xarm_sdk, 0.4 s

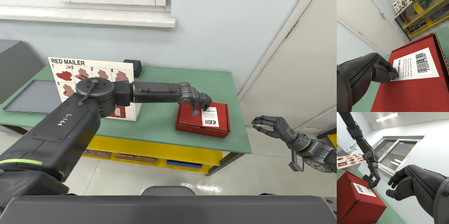R 373 -348 926, 59 58 -56, 40 39 83, 10, tips 13 27 104, 19 51 105, 5 50 105, -8 34 55, -18 32 50. L 507 -182 851, 7 -16 -98, -40 90 -18, 0, tips 12 -47 100, 18 -39 104, 4 -40 104, -10 -42 102, -23 -44 92. Base. Head 0 54. Camera 125 -3 1361, 58 0 -81, 0 -100 0
right.set_servo_cartesian([373.2, -348.0, 926.1, 124.0, -0.1, 134.4])
right.set_gripper_position(111)
right.move_thumb(12.6, 27.4, 104.3)
right.move_index(19.4, 50.5, 104.9)
right.move_middle(5.2, 50.4, 105.0)
right.move_ring(-8.4, 33.7, 55.3)
right.move_little(-17.5, 32.4, 49.7)
left.set_servo_cartesian([506.8, -182.4, 850.5, -169.9, 0.2, -155.8])
left.set_gripper_position(0)
left.move_thumb(12.2, -46.7, 99.7)
left.move_index(18.3, -39.4, 104.5)
left.move_middle(3.9, -40.0, 104.0)
left.move_ring(-10.1, -41.9, 102.3)
left.move_little(-23.5, -43.9, 92.0)
base.move(0.0, 0.0, 0.0)
head.move(-0.1, 54.4)

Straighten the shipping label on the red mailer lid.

right.set_servo_cartesian([372.5, -350.4, 927.2, 124.0, -0.2, 134.2])
right.move_index(18.9, 50.1, 104.9)
right.move_middle(5.2, 50.1, 105.0)
right.move_ring(-8.5, 33.5, 54.9)
right.move_little(-17.3, 32.4, 49.8)
left.set_servo_cartesian([507.9, -181.4, 847.7, -170.0, 0.1, -156.5])
left.move_thumb(17.2, -69.8, 83.3)
left.move_index(15.2, -21.4, 94.5)
left.move_middle(4.2, -31.1, 99.3)
left.move_ring(-10.1, -42.7, 102.3)
head.move(-0.2, 54.3)
